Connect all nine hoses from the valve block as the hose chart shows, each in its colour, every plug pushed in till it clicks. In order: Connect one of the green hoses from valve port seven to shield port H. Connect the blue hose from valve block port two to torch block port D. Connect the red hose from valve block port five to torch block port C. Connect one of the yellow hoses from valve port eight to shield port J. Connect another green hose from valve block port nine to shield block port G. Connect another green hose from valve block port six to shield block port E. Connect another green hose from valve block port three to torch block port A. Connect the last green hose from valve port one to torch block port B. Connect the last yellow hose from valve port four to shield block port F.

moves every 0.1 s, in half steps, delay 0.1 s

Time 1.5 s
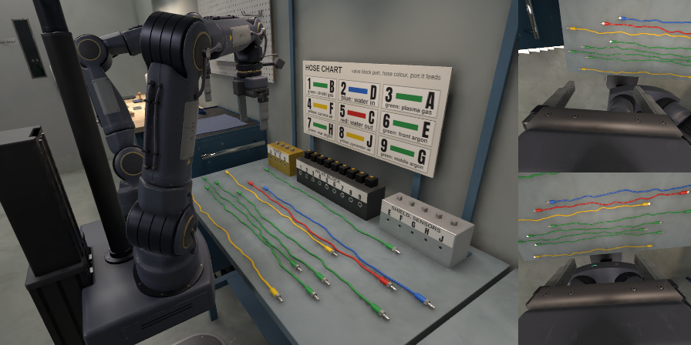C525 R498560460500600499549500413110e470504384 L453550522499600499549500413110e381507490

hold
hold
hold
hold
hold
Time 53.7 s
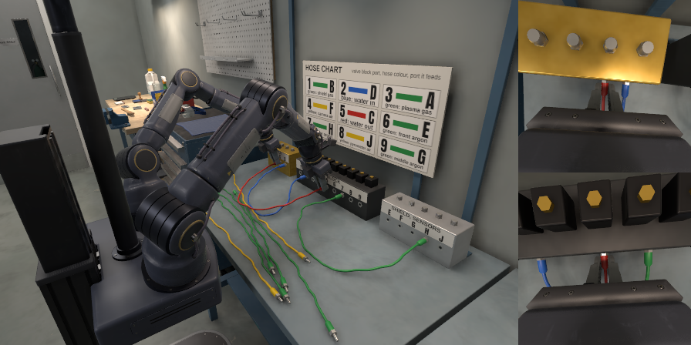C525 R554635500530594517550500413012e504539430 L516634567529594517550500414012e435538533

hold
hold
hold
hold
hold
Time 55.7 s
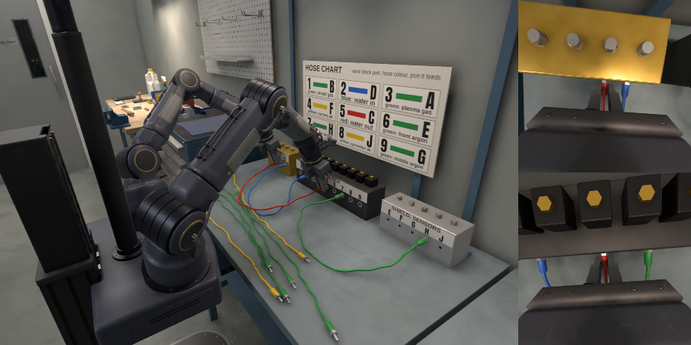C525 R554635500530594517550500413012e504539430 L516634567529594517550500414012e435538533

hold
hold
hold
hold
hold
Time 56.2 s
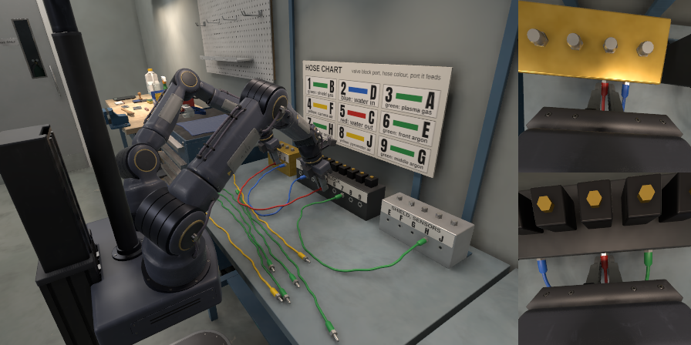C525 R554635500530594517550500413012e504539430 L516634567529594517550500414012e435538533

hold
hold
hold
hold
hold
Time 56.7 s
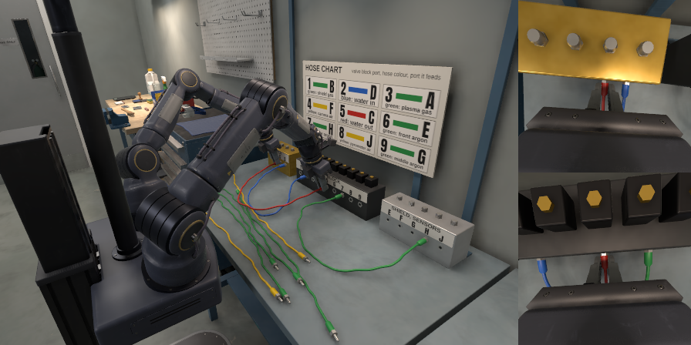C525 R554635500530594517550500413012e504539430 L516634567529594517550500414012e435538533

hold
hold
hold
hold
hold
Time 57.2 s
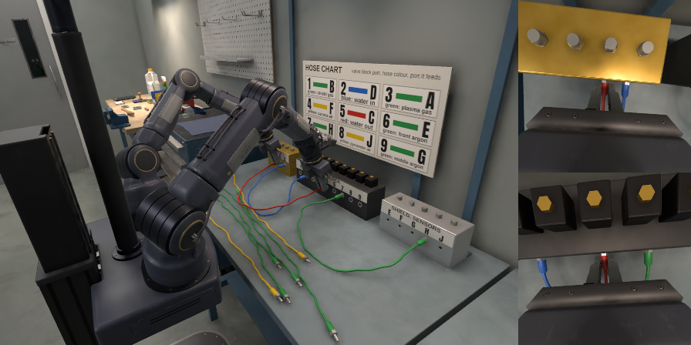C525 R554635500530594517550500413012e504539430 L516634567529594517550500414012e435538533

hold
hold
hold
hold
hold
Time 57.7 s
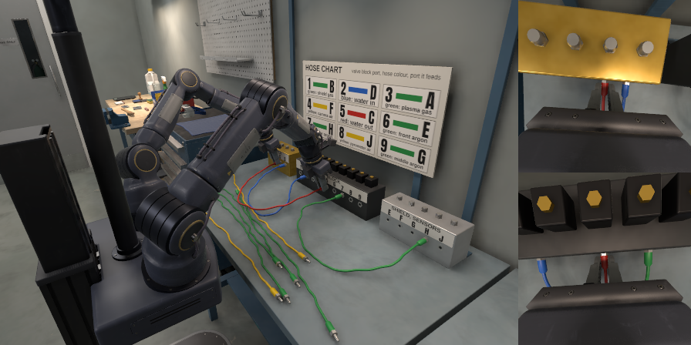C525 R554635500530594517550500413012e504539430 L516634567529594517550500414012e435538533

hold
hold
hold
hold
hold
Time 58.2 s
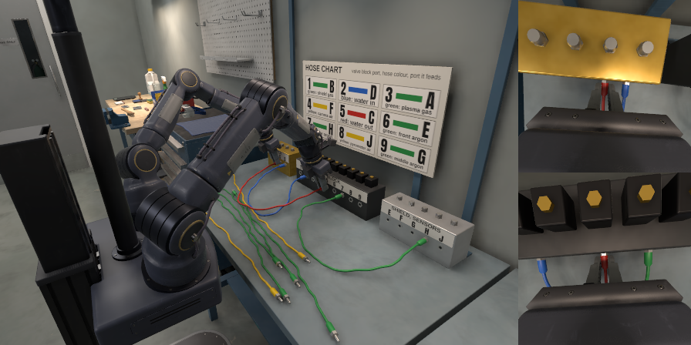C525 R554635500530594517550500413012e504539430 L516634567529594517550500414012e435538533

hold
hold
hold
hold
hold
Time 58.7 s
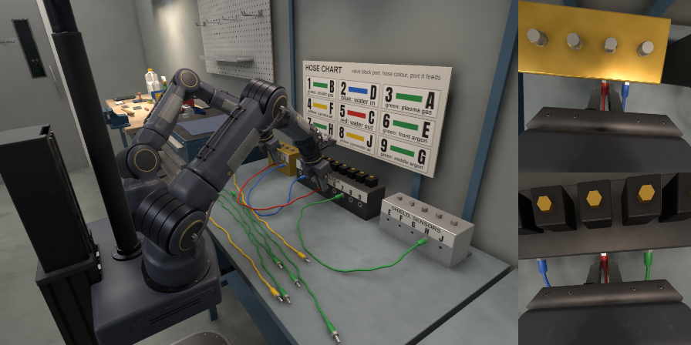C525 R554635500530594517550500413012e504539430 L516634567529594517550500414012e435538533

hold
hold
hold
hold
hold
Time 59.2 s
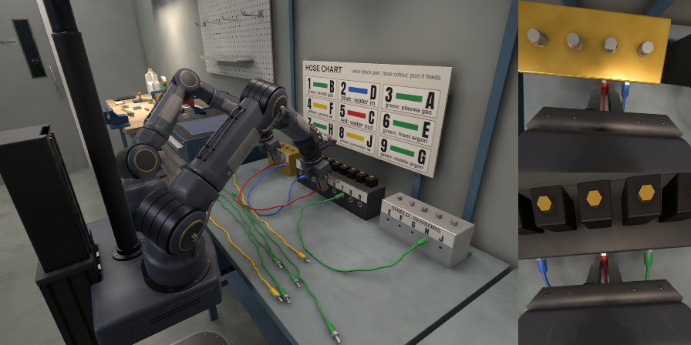C525 R554635500530594517550500413012e504539430 L516634567529594517550500414012e435538533

hold
hold
hold
hold
R501496496500500500514 L498496494500502500515
R501498496500500500510 L498496494500502500510
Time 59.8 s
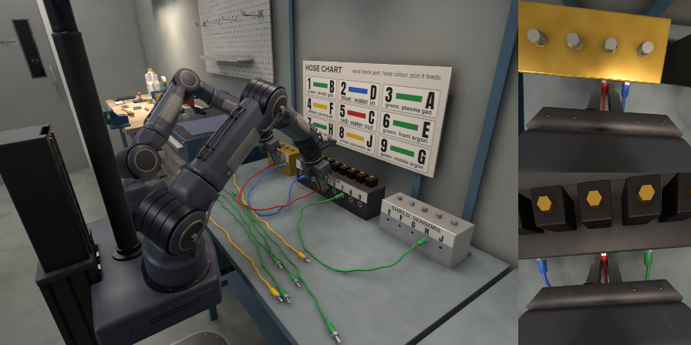C525 R554635500529594517550500413012e505539430 L516634567529594517550500413012e435538533

hold
hold
hold
R494486496 L495490497
R487466487500502500500 L487474494
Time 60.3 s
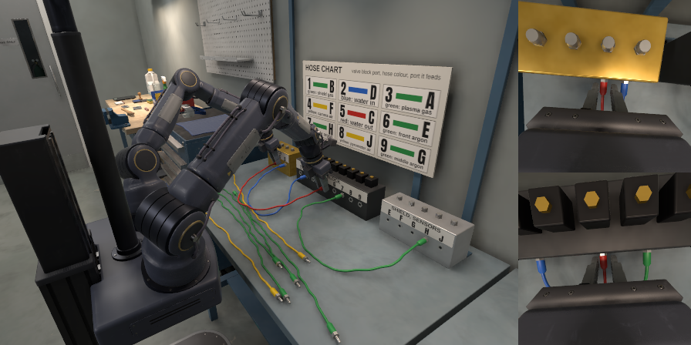C525 R554634499529594517550500413022e504538430 L516633567529594517549500413022e434538533

R480450477500512500500 L478460491500492500500
R474446467500526500500 L470456491500482500500
R472454455500534500500 L465458495500476500500
R473468444500536500500 L460464499500472500500
R474484435500538500500 L453472503500470500500
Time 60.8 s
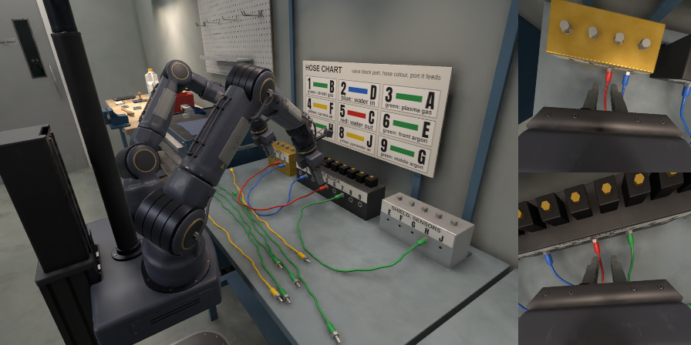C525 R548623490533594510529500404022e496527425 L508623566527594521563500422022e428529527

R475494430500538500500 L449480506500470500500
R475500426498538501500 L447488511500470500500
R477504425498536501500 L446494516500470500500
R479504425500536500500e482478483 L449500517501470502500
R480504427500538500500e484480482 L451502512501470502500
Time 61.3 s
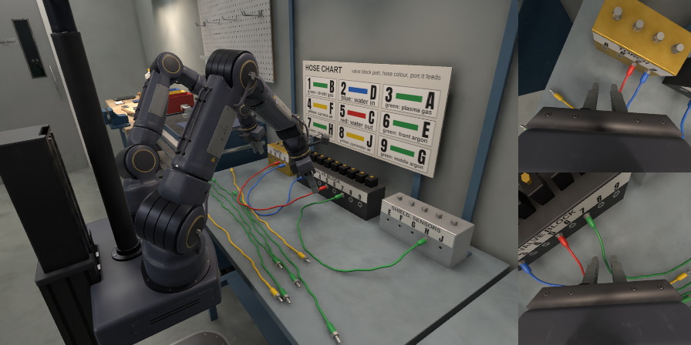C525 R542623473534594500499500400022e489520422 L495621569521594527580499440022e424524523

R480504429500538500500 L453502510500470500500
R480504427498538501500 L449504513500470500500
R478502427500536500500 L446504516500470500500
R477506425500536500500 L447504518500470500500
R477506425500536500500 L449502517500470500500
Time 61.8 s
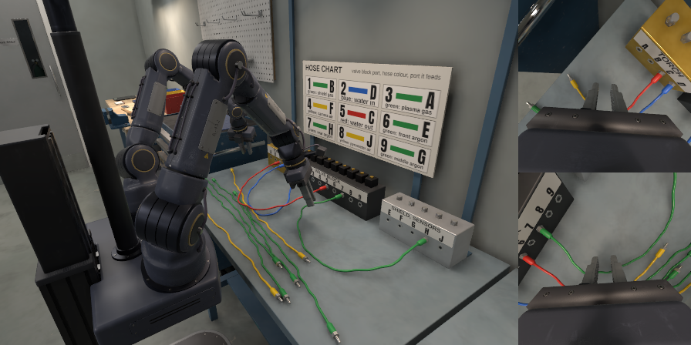C525 R536624453532594488462501407022e482514416 L481622574511594532594500467022e421520520

R475508426498538501500 L450504515500470500500
R475508426498538501500 L448510513501468502500
R475508426500538500500 L449516513501468502500
R475512426500538500500 L455524511500470500500
R475516426500538500500 L461530509500470500500
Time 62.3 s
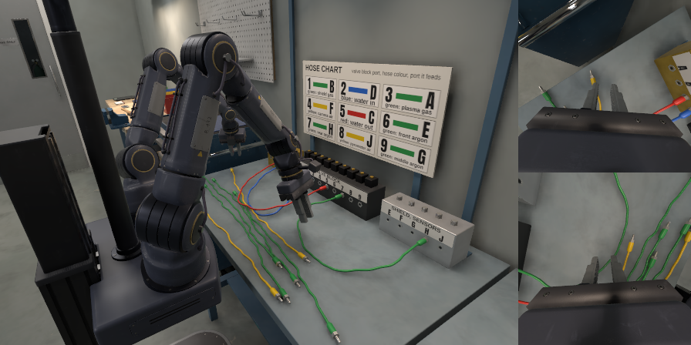C525 R530627436526594478435500424022e479512413 L469625578503594534600500492022e421520520

R478524436500534500500 L471534508500472500500
R483534449500532500500 L480536504502474499500e522518514
R488538464498526501500 L488534502502478499500
R494536481498518501500 L492528501500486500500
R497526491500512500500 L496518499
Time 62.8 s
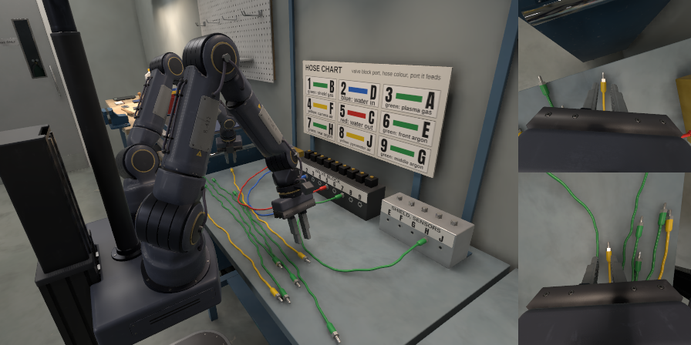C525 R526635423519594471417500445022e479513415 L463635580495594534599500515022e425523522

R499512496 L497508497500498500500
L499500496
hold
hold
R499506496 L501506497500496500500
R497520492500498500500 L501518496500492500500
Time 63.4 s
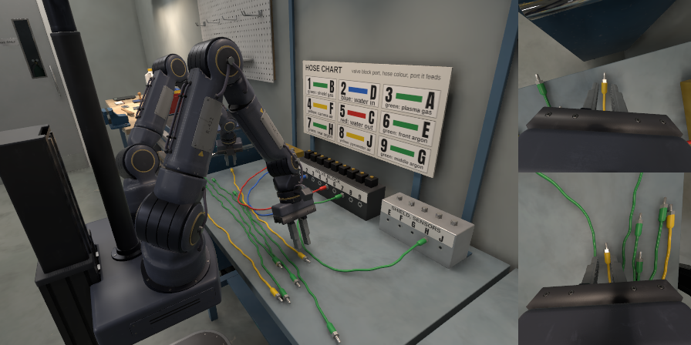C525 R526637422518594470415500448022e481515418 L463637580495594533599500517022e427524523

R497528491 L501526496501492502500
R497528492501498502500 L501528496501494502500
R499522496 L499522496500496500500
R499518496 L499518496
R499512498 L497514499
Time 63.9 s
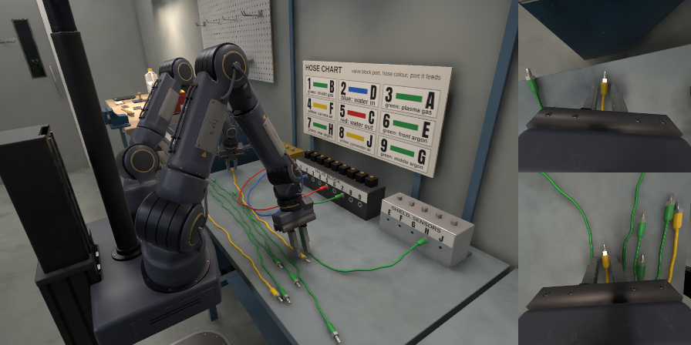C525 R525644421518594471416499446022e484518423 L463643580492594533597500523022e432528525

R499506498 L499510498
R499504498 L499506498
R499504498 L499504498
R499504498
R499502498500500500478 L499506498500500500478
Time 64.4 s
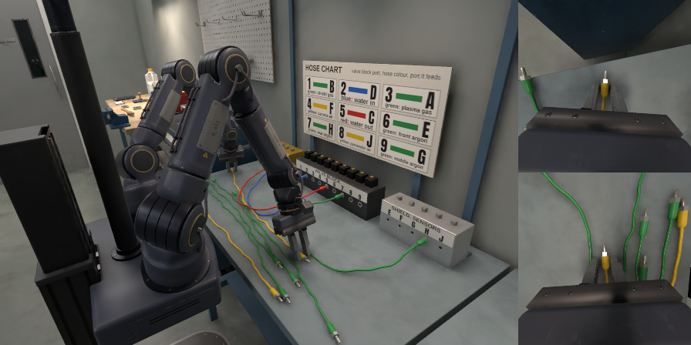C525 R525646421518594471415499447022e484519424 L463645580492594533597500523022e433529525

hold
hold
hold
hold
hold
R497502497
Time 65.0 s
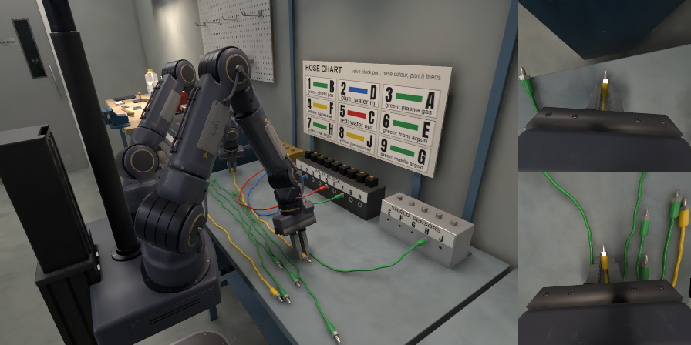C525 R526646421518594471415500447012e484519424 L463645580492594533597500523012e433529525

hold
R497502497500500500500
hold
hold
hold
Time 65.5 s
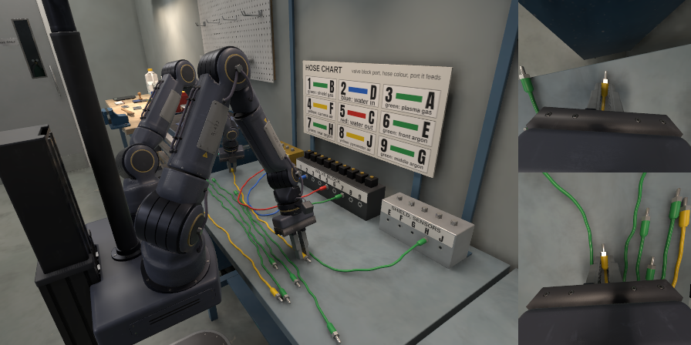C525 R526646421518594471415500447012e484519424 L463645580492594533597500523012e433529525

hold
R508484499 L509486497
R524468502500498500500 L523464494
R543454509500494500500 L547438490500508500500
R553450512500486500500 L568430483500516500500
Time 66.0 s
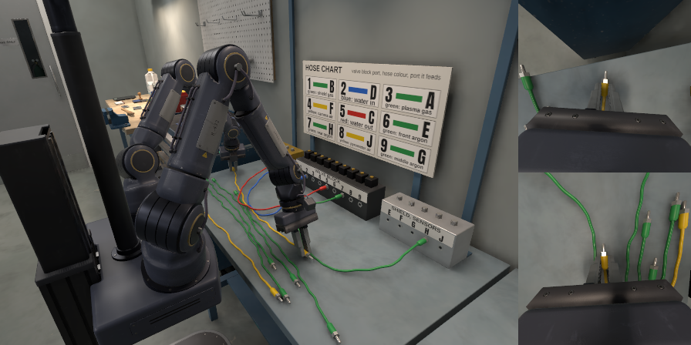C525 R528643421518594471416500446012e484518422 L465643580492594533597500523012e433528524

R559454514500476500500 L584434480500522500500
R564460514500470500500 L593444475500526500500
R569466517499466498500 L598456465500528500500
R570474519499466498500 L595468451500528500500
R568476519500466500500e534508476 L588474435502528499500
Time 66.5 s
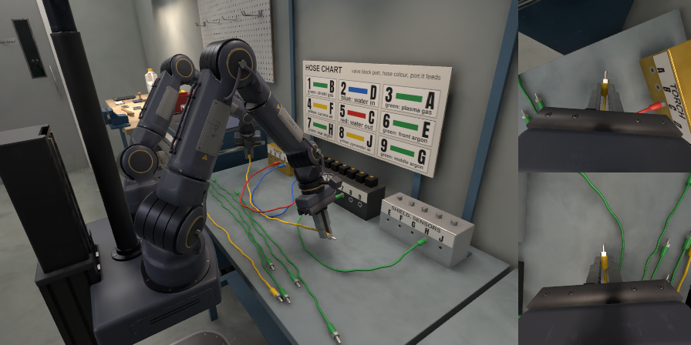C525 R546631426525594476432500427012e489516412 L490627572499594533600501501012e437525519

R568474521502466499500e535508473 L580478418502530499500e521496480
R568476515502468499500e534510476 L568486408499528498500
R568478509500466500500 L562494403497528499500
R569482498500466500500 L562496401500530500500
R568484488502466499500 L561496404500530500500
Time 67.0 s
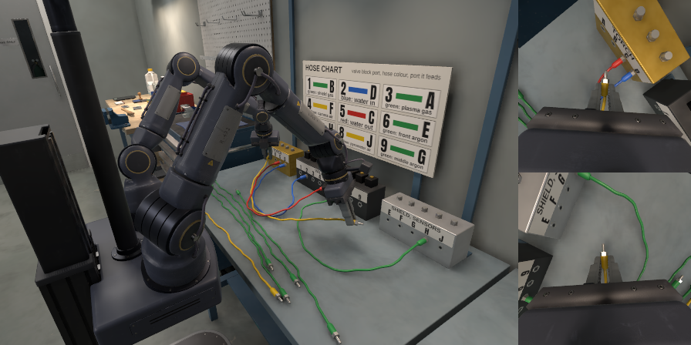C525 R563626430530594484454499411012e497518406 L508623553508594533597500477012e441524514

R563484475501466497500 L561496404500528500500
R559486463501466497500 L562498403500528500500
R554492452500466500500 L562496403500528500500
R547496446500466500500 L560494402497530499500
R542498444500466500500 L559494404499528498500
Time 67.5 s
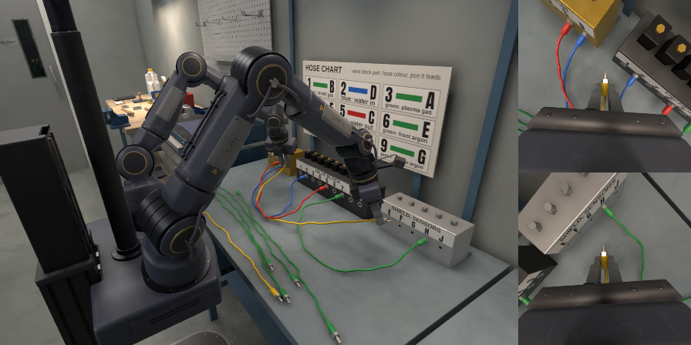C525 R579622423534594494484500401012e504520395 L525622527516594530588501452012e449524506

R542496442500464500500 L560496402499528498500
R539496440502464499500 L560498402500530500500e542522473
R540498442502466499500 L558500402500530500500e542526475
R540496444500466500500 L557506405500528500500
R541498446499466498500 L559512406499528498500
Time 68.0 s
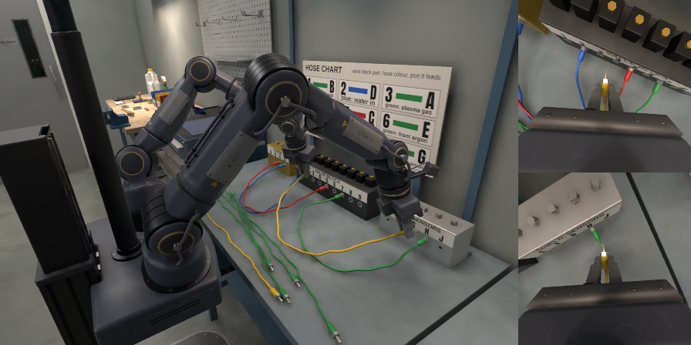C525 R592622406533594507518501402012e511525376 L542622499524594524571500429012e461530496

R542508450499466498500 L561520412499528498500
R540522461500468500500 L559528425500526500500
R529534486500470500500 L553534438500522500500
R516542509500474500500 L546534449499518498500
R506538525499486498500 L533528461499510498500
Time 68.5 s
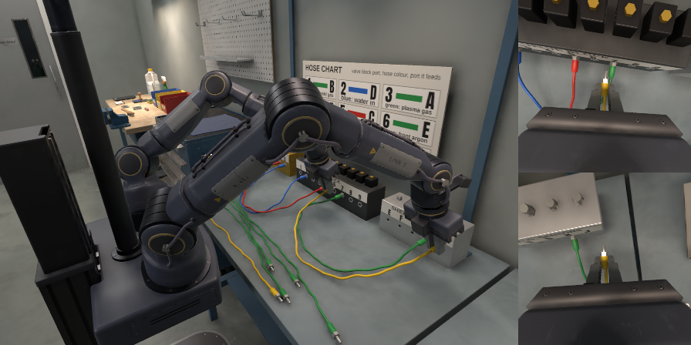C525 R602628397530594516546501411012e519535367 L558629478528594518553501415012e473542487

R501532527 L525524466
R496524525 L518518473
R496516518500500500500 L513514483
R495508510 L506506494
R497502505
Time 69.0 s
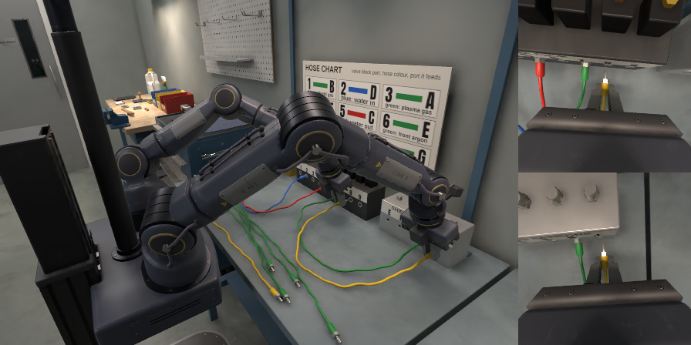C525 R602635403530594517549500413012e521538370 L564635471529594517550500414012e478547483

hold
L497498499
hold
hold
R496496501 L496498501
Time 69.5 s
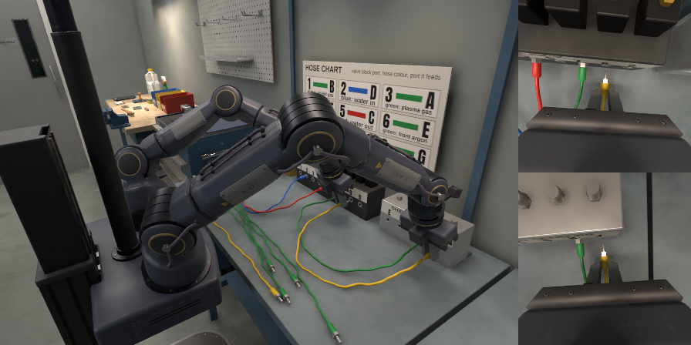C525 R602636403530594517549500413012e522538370 L564635470529594517550500414012e478548482

R495496504 L495498504
hold
hold
hold
hold
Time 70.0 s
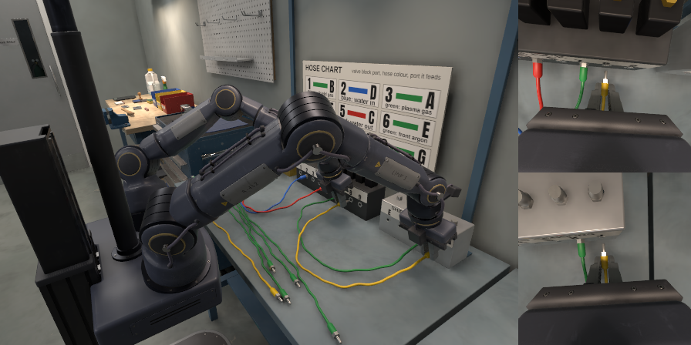C525 R602635404530594517549500413012e522538371 L564635471529594517550500414012e478548482

hold
hold
R503496503 L501498502500502500500
R506494506 L504496505
R509494508 L506496506
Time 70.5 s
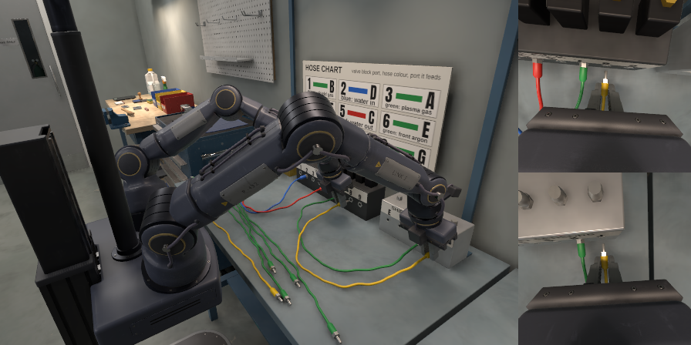C525 R603635404530594517549500413012e522539371 L564635471529594517550500413012e478548483

R509494508 L508496506
R509498508 L510498505
R509498508 L508498506
R506498506
L503500503
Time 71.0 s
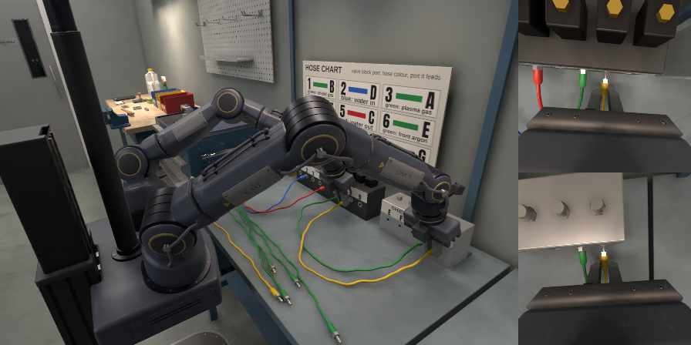C525 R605635405529594517549500413012e524541372 L567635472529594517550501413012e479550482

hold
hold
R508496506 L508500504
R518496511 L516502509
R523496513 L519502513
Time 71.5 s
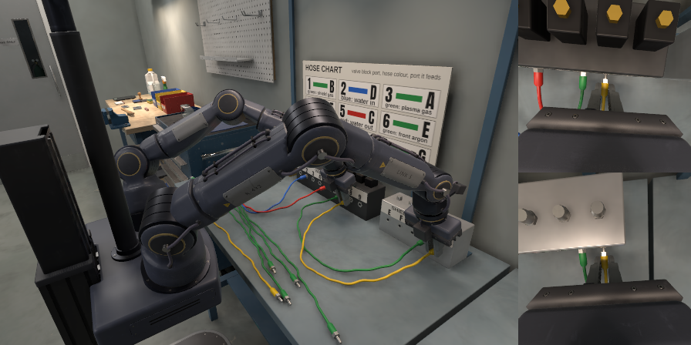C525 R607635406529594517549500413012e525542373 L568635473528594517550501413012e480552482

R523496513 L519502513
R521498512 L519502513
R518498511
R515498506 L508502506
R509498503 L501502504
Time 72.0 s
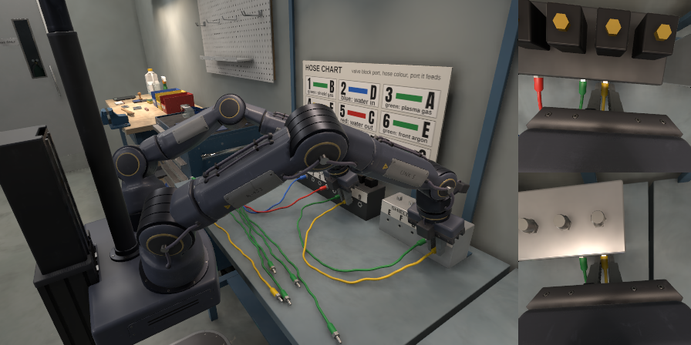C525 R608635407528595516550501413012e526544375 L569635474528595517550501413012e481555482

R504496499 L496502499
R499496498 L493502498
R499496498 L493502498
hold
hold
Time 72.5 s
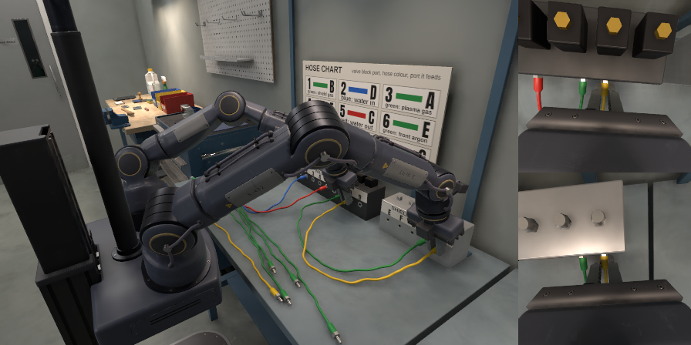C525 R608635407529594517550500413012e525542374 L569635474530594517550500413012e480552483

R500496500499500498514 L493502498498500501515
R500496500499500498510 L493502498498500501510
hold
hold
hold
hold
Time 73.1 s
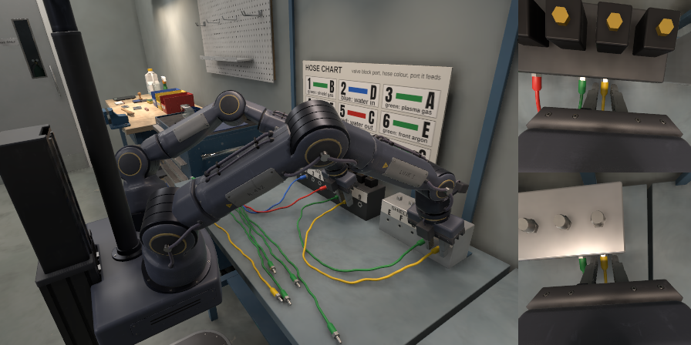C525 R608635407530594517550500413022e525542374 L569635473530594517550500413022e480552483

R491486497 L494486500
R482466491500502500500 L488468496e492486507
R472450486500510500500 L473450494500494500500
R466448482500524500500 L456440500500484500500
R459454478500536500500 L438442510500478500500
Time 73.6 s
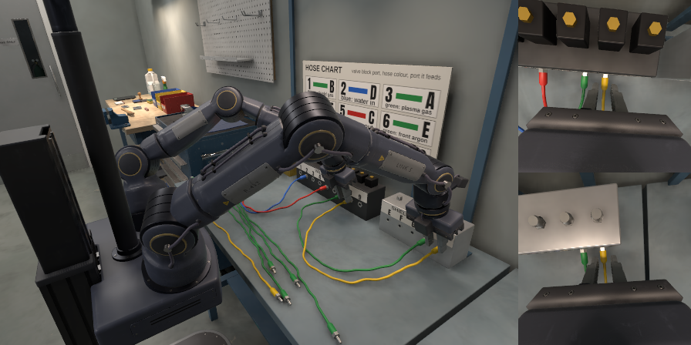C525 R605629405530594516547500412022e521537372 L566630473529594517551500414022e477548484

R450464470500540500500 L421458522500474500500
R445476468500538500500 L412478534500470500500
R442488465500538500500 L410494541500468500500
R442496465500538500500 L415506543501470502500
R441500463500538500500 L414510546501470502500
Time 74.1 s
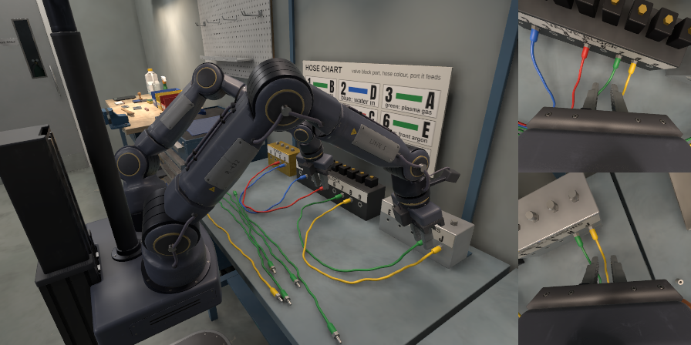C525 R593621397534594505515500401022e509524374 L547621479525594524570499429022e465531486

R440502465500538500500 L413508548500470500500e460466520
R442506467498538501500 L413506548500472500500
R440508467498540501500 L410506553501470502500
R438508466500538500500e472482505 L410508551500470500500
R436506467500538500500 L409508550500470500500
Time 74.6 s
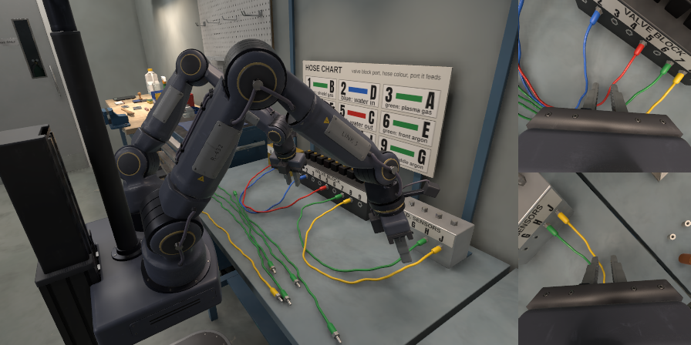C525 R577623388534594493480500402022e500516377 L524623492517594530587500450022e453521491

R435508465500538500500 L407508550500470500500
R438506466500538500500 L410508547501470502500
R438504466501540502500 L408508546499470503500
R439502468501540502500 L406506542500470500500
R437504468498538501500 L407508544500470500500
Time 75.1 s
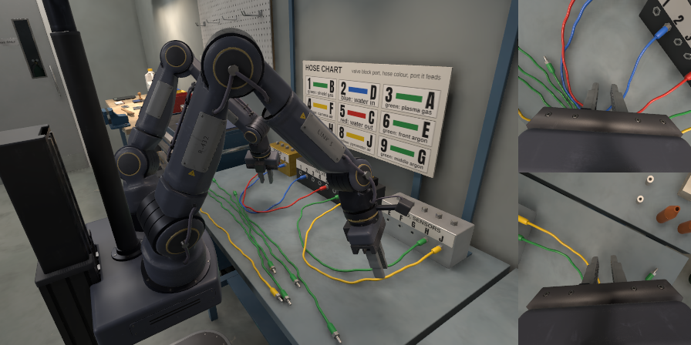C525 R561625379529594482447500415022e492511378 L501626505508594533597500475022e442514494

R436504467498538501500 L415508541500472500500
R436504467500538500500 L421506541500474500500
R436506467500538500500 L428508537501476502500
R439510468500538500500 L437512534501478502500
R446520470500538500500 L448522528500480500500e492504515
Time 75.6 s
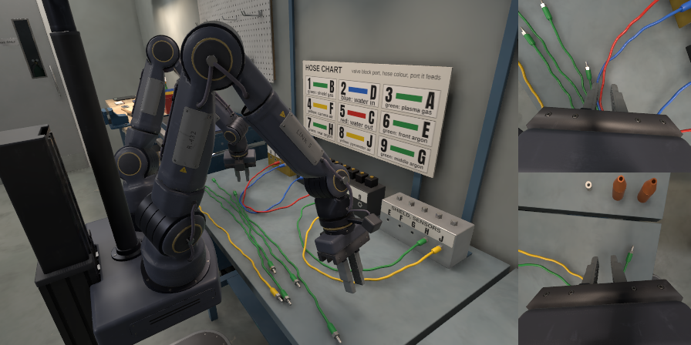C525 R543627369520594472419500441022e485508378 L478628517499594534600500502022e431510497

R451532472500536500500 L461530522500482500500
R461538479498530501500 L473534515500486500500
R477538487498522501500 L484530510500490500500
R489530493500514500500 L491522503
R495514497
